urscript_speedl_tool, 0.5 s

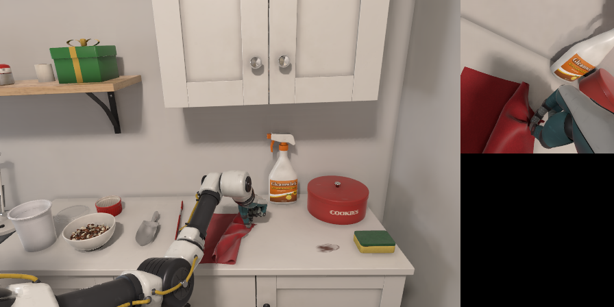R 36 556 842, 0 100 0, 47 0 88, 0, tips 15 41 122, 17 51 124, 6 45 63, -10 43 56, -22 41 51. Camera 1369, -2 34 94, 100 5 0

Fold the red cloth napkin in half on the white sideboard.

speedl(in_tool([0.009, -0.001, -0.038, 0.00, 0.00, 0.00]), a=5)
rq_move(255)
set_thumb([0.000, 0.000, 0.000])
set_index([0.000, 0.000, 0.000])
set_middle([0.000, 0.000, 0.000])
set_ring([0.000, 0.000, 0.000])
set_little([0.000, 0.000, 0.000])
